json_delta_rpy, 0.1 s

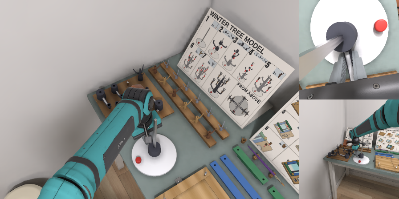R 515 -223 40, -8 -15 -98, -44 89 -10, 14. Base. Camera 66 -217 925, 58 -1 -81, -2 -100 0

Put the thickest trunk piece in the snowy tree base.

{"arm": {"grip": 0.00}}
